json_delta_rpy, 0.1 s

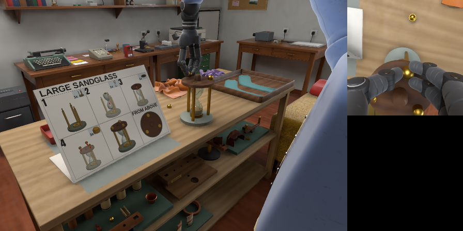R 689 -184 220, 0 0 -100, 10 -100 0, 9, tips 0 -15 176, 15 16 178, -15 17 176. Base. Camera 25 578 493, 63 -64 -44, -71 -70 -1

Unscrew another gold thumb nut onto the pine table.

{"arm": {"position": {"x": -1.0, "y": 0.4, "z": 0.7}, "rotation": {"roll": 0.1, "pitch": 0.0, "yaw": 7.8}, "grip": 0.00, "middle": {"middle_x": 0.0, "middle_y": 0.9, "middle_z": 1.2}}}
